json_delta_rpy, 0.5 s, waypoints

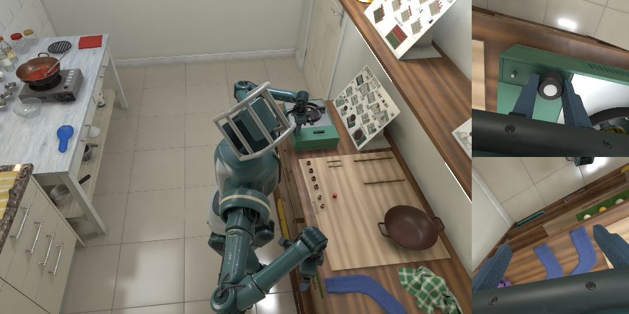R 271 -366 297, 0 0 -100, 0 100 0, 110. L 233 501 108, 0 0 -100, -26 97 0, 31. Base. Camera 139 -852 1390, -12 65 -75, 99 16 -1

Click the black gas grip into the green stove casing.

{"right": {"position": {"x": -0.1, "y": -0.1, "z": 0.0}}, "left": {"position": {"x": -0.1, "y": -0.1, "z": -7.4}, "rotation": {"roll": 0.0, "pitch": -0.1, "yaw": 0.0}, "grip": 0.19}, "base": {"forward": 0.0, "left": 0.1, "turn_left": 0.0}}
